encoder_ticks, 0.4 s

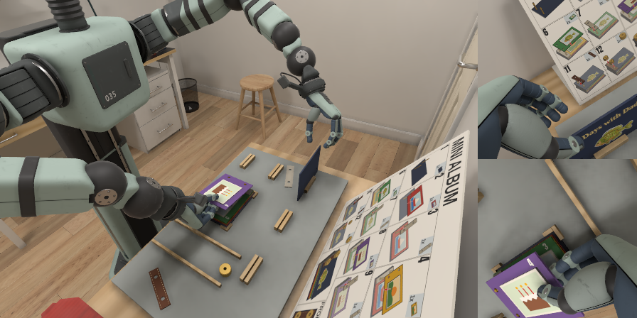R joints 106 58 54 117 30 -10 65, 450 -121 70, 16 95 -26, 4 -27 -96, 1, tips 13 30 104, 17 44 105, 3 43 105, -11 44 101. L joints 114 29 47 82 19 -10 -26, 633 99 132, -7 -42 -91, -99 17 0, 30, tips 12 -18 105, 18 -60 106, 3 -61 106, -10 -61 102. Torso joints 752. Base. Camera 709 -464 534, -37 68 -63, 91 41 -8
3257,2705,2664,3379,2394,1934,2793,1,13,30,104,17,44,105,3,43,105,-11,44,101,3347,2373,2586,2982,2265,1938,1750,30,12,-18,105,18,-60,106,3,-61,106,-10,-61,102,752,0,0,2048

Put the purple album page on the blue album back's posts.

3254,2703,2663,3378,2392,1936,2792,1,12,40,101,17,40,104,4,38,103,-11,44,101,3348,2373,2585,2982,2265,1938,1750,30,12,-18,105,18,-60,106,3,-61,106,-10,-61,102,752,0,0,2048
